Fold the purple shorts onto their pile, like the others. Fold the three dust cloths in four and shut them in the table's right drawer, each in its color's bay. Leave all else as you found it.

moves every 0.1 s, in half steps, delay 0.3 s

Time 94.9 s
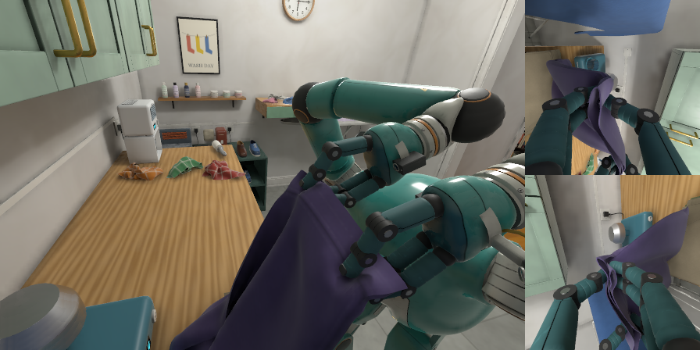C527 R519542323411542483541591508000t500489646i512504647m488503646e529525394 L523547293411543484458410492000t500494641i512478646m488479645e617554249

R529524508501496492500e502500498 L533526508501496492500
R527528509501498492500 L531528508501496492500
R525528509501498492500 L527528509501498492500
R523528506501496494500 L525526507501498492500i500520493
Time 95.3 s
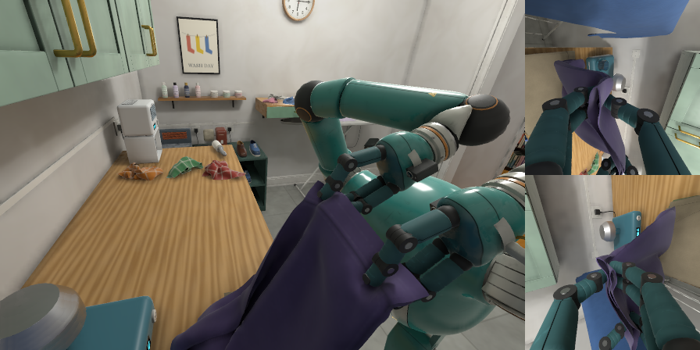C527 R526548325414547481546588511000t500489646i512504647m488503646e530524394 L531553295414548483453412490000t500494641i512478646m488479645e621555249

R520526504501496494500 L521524506501498492500
R515524505501498494500 L517524505501498494500
R511520504501498494500 L514522503499498496500
R510516502 L512518502501498496500
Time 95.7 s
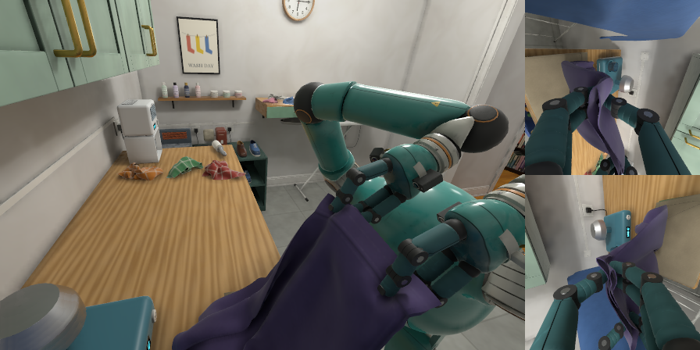C527 R532554326417551479550586513000t500489646i512504647m488503646e529524393 L537559296417553482448415488000t500494641i512478646m488479645e624555249

R506508501 L506508501501500496500
L502502500
hold
hold
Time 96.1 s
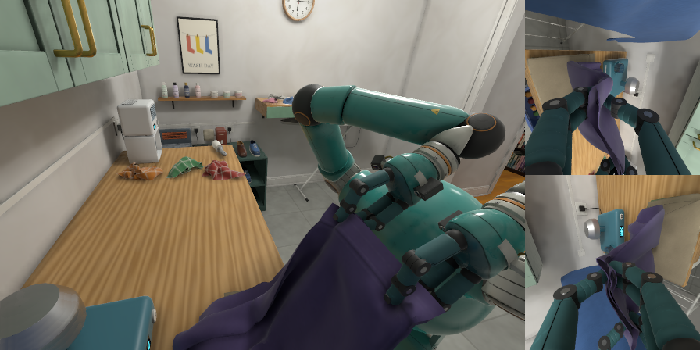C527 R534558327419554478552584514000t500489646i512504647m488503646e528526392 L540563297419555481446417487000t500494641i512478646m488479645e625556249

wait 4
B495501500
B482504500
B467507500
B459509500
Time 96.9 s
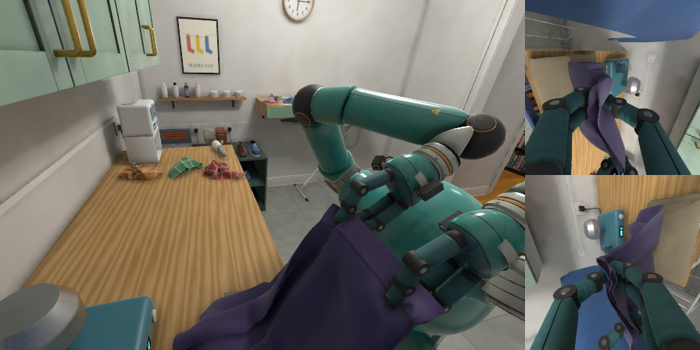C527 R534558327419554478553584514000t500489646i512504647m488503646e529526392 L540563297419556481445417488000t500494641i512478646m488479645e625556249

B460509500
B471507500
B487503500
hold
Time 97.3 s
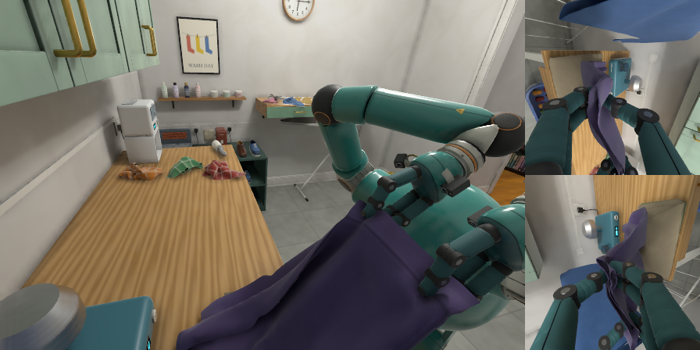C527 R549558331419554478552584514000t500489646i512504647m488503646e540526395 L555563301419556481446417488000t500494641i512478646m488479645e637556252

hold
hold
hold
hold
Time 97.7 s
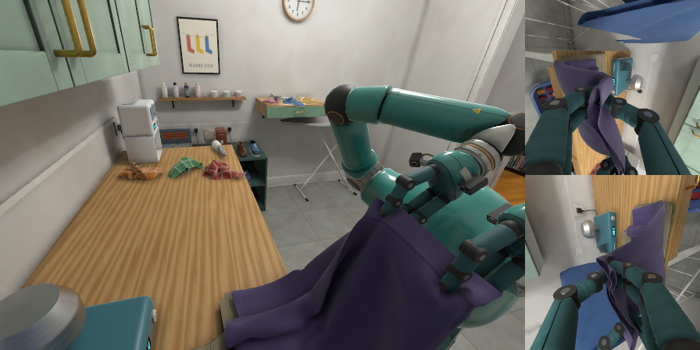C527 R554558332419554479552584514000t500489646i512504647m488503646e549526397 L560563302419556481445417488000t500494641i512478646m488479645e645556254

R500500500
hold
hold
hold
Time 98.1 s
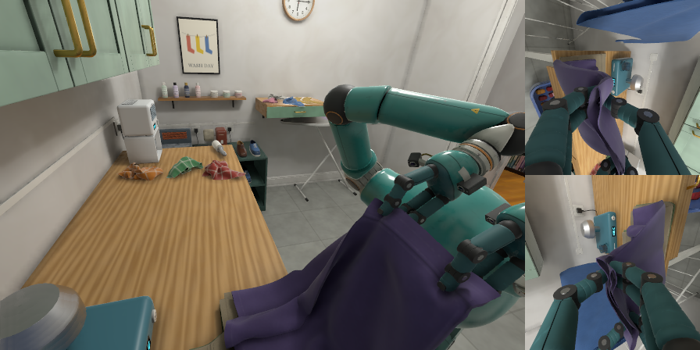C527 R554558332419554478552584514000t500489646i512504647m488503646e548526397 L560563302419556481445417488000t500494641i512478646m488479645e645556254

hold
hold
hold
hold
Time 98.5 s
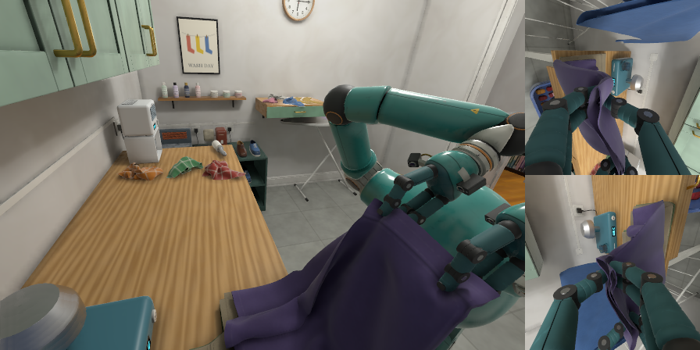C527 R554558332419554478552584514000t500489646i512504647m488503646e548526397 L560563302419556481445417488000t500494641i512478646m488479645e645556254

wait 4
R492494499500500502500 L492494499
R484488499498500502500 L484486497498500502500
R478484498498500502500 L480482496497500504500
R476482497497500504500 L478480498497500504500
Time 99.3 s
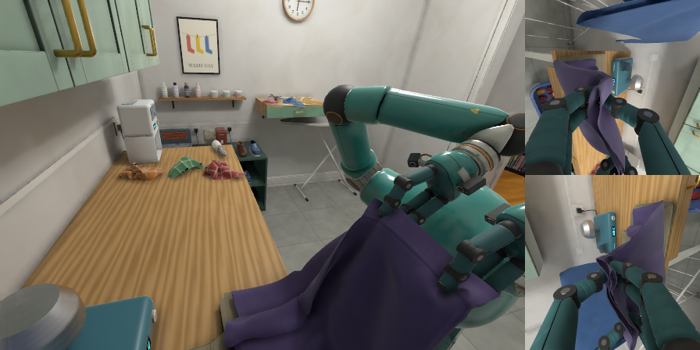C527 R554558332419554478552584514000t500489646i512504647m488503646e548526397 L560563302419556481445417488000t500494641i512478646m488479645e645556254

R474480495495502503500 L476478497497500504500
R471478494495500505500 L472474495497500506500
R468476496497500506500 L469474494495500505500
R466474496497500506500 L466472496495500505500
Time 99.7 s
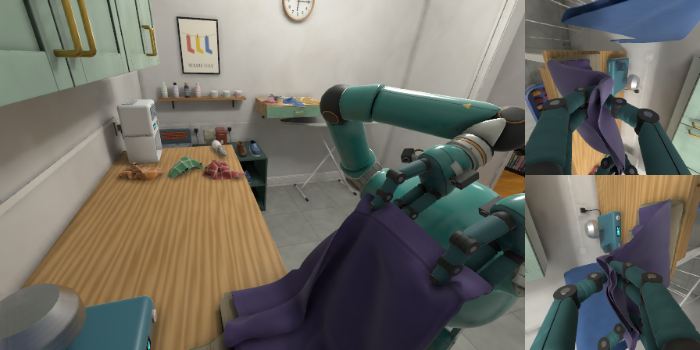C527 R549555331418552478551585512000t500489646i512504647m488503646e546526399 L555559302418554480447416489000t500494641i512478646m488479645e641555254

R462474495495500505500 L464468497495500505500
R460472494495500505500 L462466495495500507500
R458470496495500505500 L460464494495500507500
R458468494495500505500 L458464496497500507500
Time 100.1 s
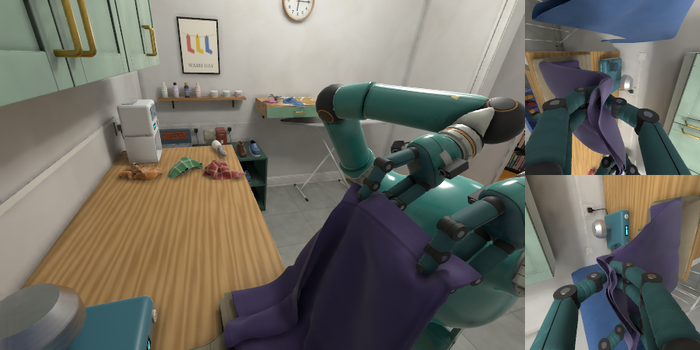C527 R541549330416548477548587509000t500489646i512504647m488503646e544526401 L548553300416550479450414492000t500494641i512478646m488479645e635553255

R456468494495502507500 L456462496495500507500e471486513
R452468495493502507500 L454462493495500507500e473486513
R452466495493500507500 L454460495495500507500
R452466497495500507500 L452462495495500507500
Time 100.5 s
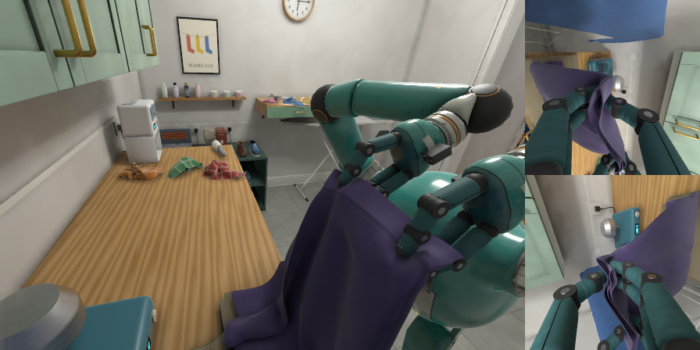C527 R532542329414545475545589506000t500489646i512504647m488503646e542526405 L538545299414546477454411495000t500494641i512478646m488479645e628551257

R450466497495500507500e493498517 L452462495494500509500
R448466496495500507500 L452462497494500509500
R449466499493500507500 L452462497495500507500
R449468499493500507500 L450462497495500507500
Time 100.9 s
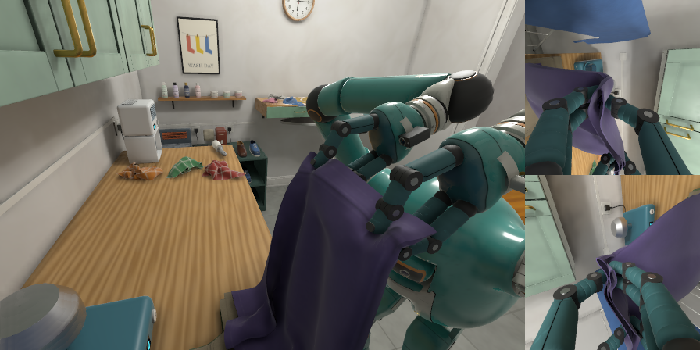C527 R521535328412539474540591502000t500489646i512503647m488503646e540527408 L528536298412541476458409499000t500494641i512478646m488479645e621548260

R451466499495500507500 L452460497492500509500
R454466497495500507500 L454462497492500509500
R456464498495500507500e484514497 L458462498495500507500
R460466498495502507500e487514493 L460462498495500507500
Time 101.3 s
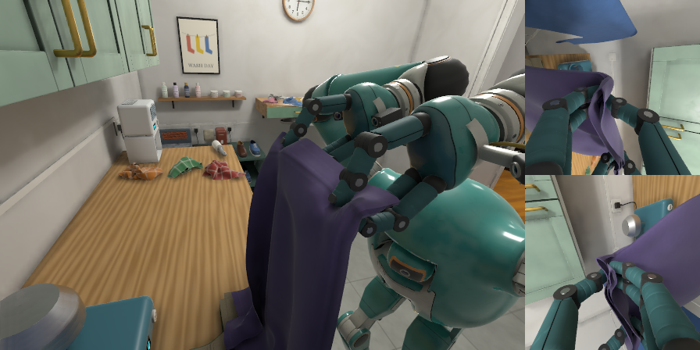C527 R509528327410534473536593498000t500489646i512503647m488503646e538527410 L517528297410535474463407503000t500494641i512478646m488479645e613546264

R462468497495502507500e495508495 L462462497495500507500
R464466495495500507500e493510493 L466464496495500507500
R468466496495500505500e490512490 L468462496497500507500
R470468496495500505500e496508491 L470464496497500506500
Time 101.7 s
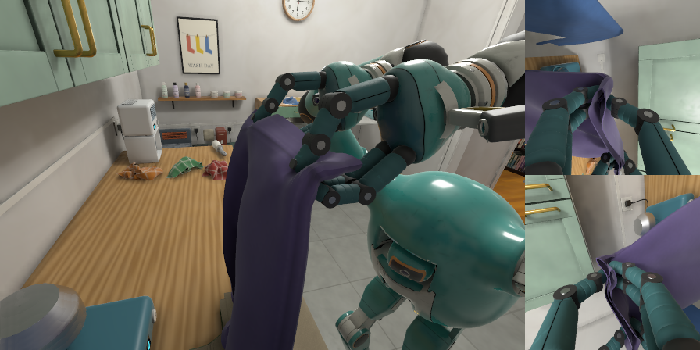C527 R499519326408528473531595493000t500489646i512503647m488503646e535530410 L506518297408529472468406507000t500494641i512478646m488479645e605543270

R472470497495500505500e499504494 L474468497495500505500
R476472497495500505500e498506491 L476472497495500505500
R478474498495500505500e494510489 L480470498497500506500
R478478498497500506500e496508489 L482474499497500504500
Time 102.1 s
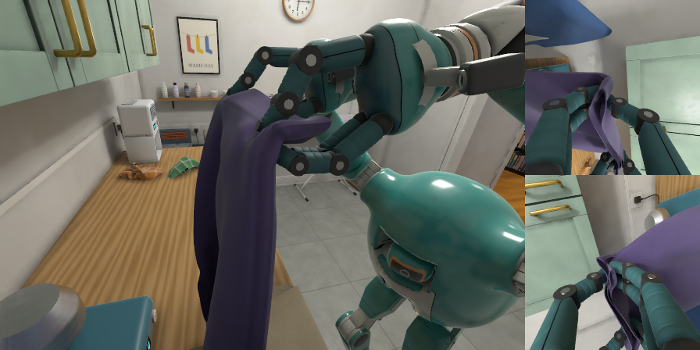C527 R492513325407525472528595491000t500489646i512503647m488503646e534531408 L500511296407525472471405510000t500494641i512478646m488479645e601541274

R482480499497500504500 L484478497497500504500
R488482500497500504500 L488482498497500504500
R494490499 L494490499
R498496500 L498496500
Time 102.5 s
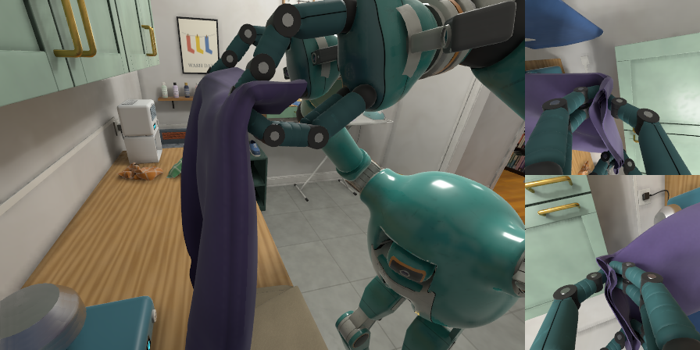C527 R487507325407521471525596488000t500489646i512503646m488503646e534533405 L495505295407522471474404512000t500494641i512478646m488479645e598539279

hold
hold
hold
hold
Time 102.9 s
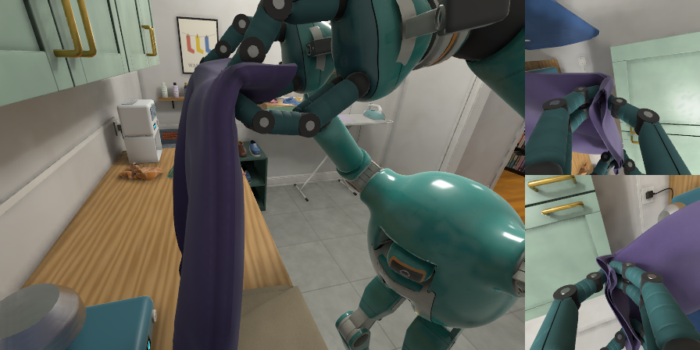C527 R486506325406520471524596487000t500489646i512503646m488503646e534533405 L494503295407521471475404513000t500494641i512478646m488479645e597539280

hold
hold
hold
hold
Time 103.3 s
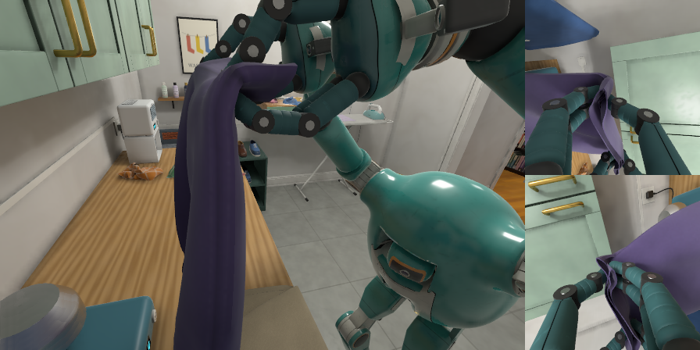C527 R486506325406520471524596487000t500489646i512503646m488503646e534533405 L494503295407520471475404513000t500494641i512478646m488479645e597539280

hold
hold
hold
hold
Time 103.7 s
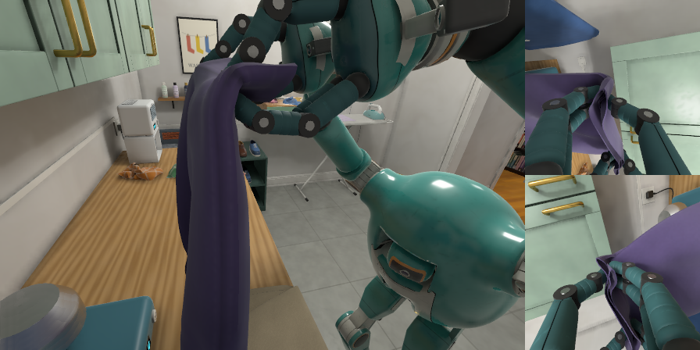C527 R486506325406520471524596487000t500489646i512503646m488503646e534533405 L494503295407521471475404513000t500494641i512478646m488479645e597539280

hold
hold
hold
hold
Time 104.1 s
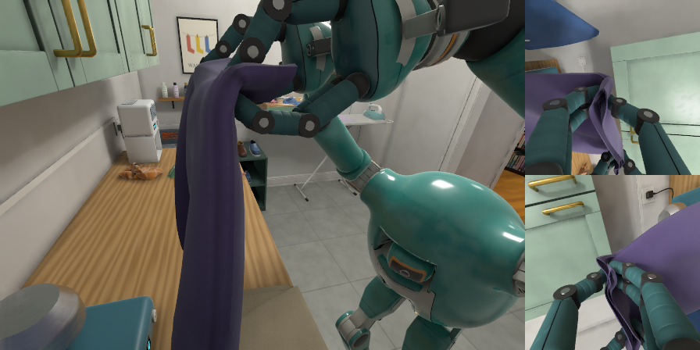C527 R486506325406520471524596487000t500489646i512503646m488503646e534533405 L494504295407521471475404513000t500494641i512478646m488479645e597539280

hold
hold
hold
hold
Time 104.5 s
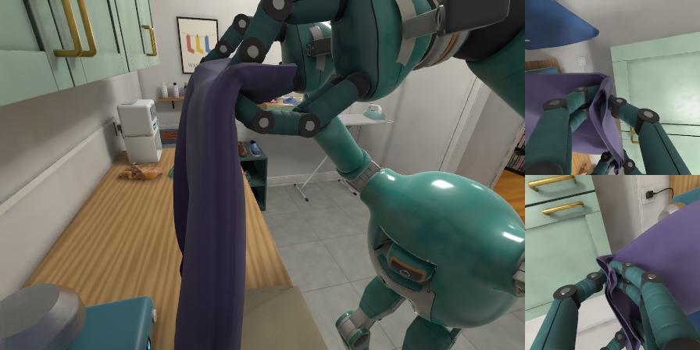C527 R486506325406520471524596487000t500489646i512503646m488503646e534533405 L494503295407521471475404513000t500494641i512478646m488479645e597539280

hold
hold
hold
hold
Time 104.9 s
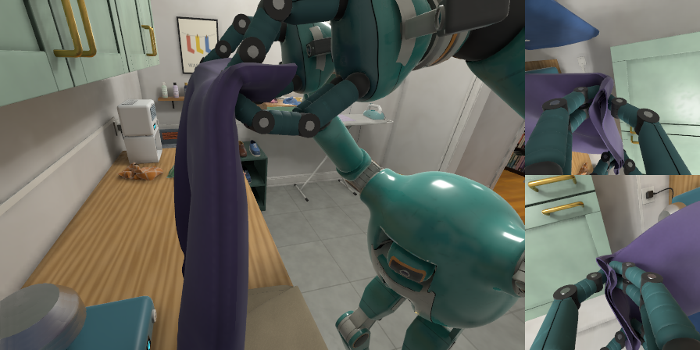C527 R486506325406520471524596487000t500489646i512503646m488503646e534533405 L494504295407521471475404513000t500494641i512478646m488479645e597539280

hold
hold
hold
hold
